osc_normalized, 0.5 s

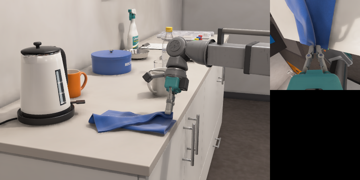R 461 -535 41, 40 34 -85, -65 -55 -52, 4. Camera 962 282 396, -41 -86 -29, -90 43 -1

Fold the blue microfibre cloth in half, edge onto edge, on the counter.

[-0.037, -0.030, -0.033, -0.061, 0.072, 0.001, 0.85]
